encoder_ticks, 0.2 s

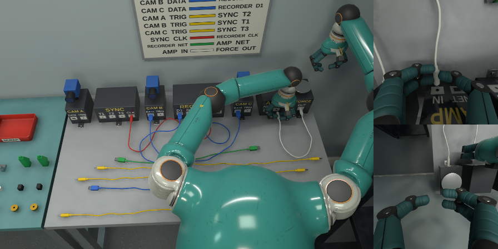R joints 126 59 -69 57 95 -109 -72, 637 -267 1002, 0 0 -100, -17 98 0, 21, tips 0 -20 130, 12 19 130, -12 18 131. L joints 119 13 -70 58 86 -93 -15, 529 -130 815, -2 0 -100, -8 100 0, 5, tips 0 13 129, 12 -9 130, -12 -9 130. Torso joints 349. Base. Camera -319 95 1913, 57 11 -81, 14 -99 -3
3486,2719,1267,2692,3124,807,1224,21,0,-20,130,12,19,130,-12,18,131,3403,2201,1247,2710,3032,987,1872,5,0,13,129,12,-9,130,-12,-9,130,349,0,0,2048

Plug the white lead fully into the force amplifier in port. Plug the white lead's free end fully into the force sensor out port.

3486,2719,1267,2693,3124,807,1226,21,0,-19,129,12,19,131,-12,18,131,3400,2203,1246,2709,3030,990,1870,0,0,7,126,12,-5,128,-12,-5,128,349,0,0,2048
